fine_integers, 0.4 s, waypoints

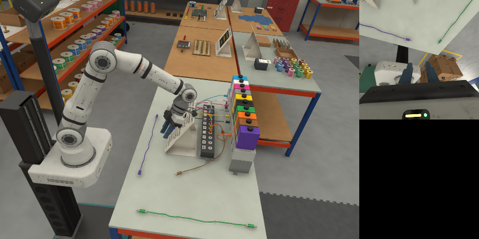R 477 56 307, -39 -27 -88, 46 -89 7, 32. Base. Camera 568 -785 1066, -2 78 -62, 99 8 7
47728,5592,30727,28087,6532,-6809,3152,0,0,0

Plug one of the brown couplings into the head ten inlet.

56805,6637,17755,25850,5788,-12683,3152,4,0,0
